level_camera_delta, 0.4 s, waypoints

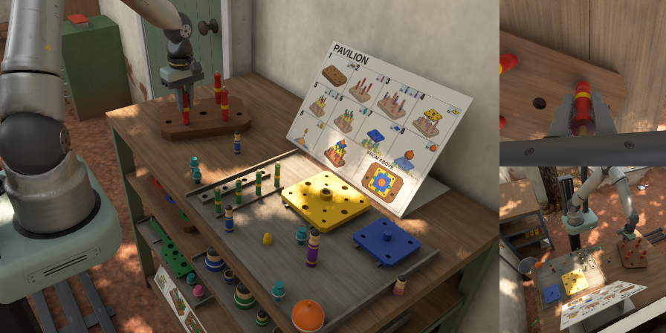R -183 576 1091, 0 100 0, -78 0 -63, 21. Base. Camera 1533, 0 59 81, 100 0 0

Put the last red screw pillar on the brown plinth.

R499500501500585500479 B500500500
